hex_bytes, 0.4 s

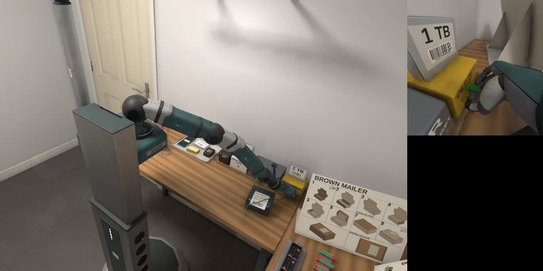R 525 969 976, 37 80 48, 80 -1 -59, 12, tips 17 28 106, 18 66 108, 7 44 70. Base. Camera 1005, 3 54 84, 100 -6 0

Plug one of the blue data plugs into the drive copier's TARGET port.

85B87C6537C9804838DFF800800800800800800800800837800800800
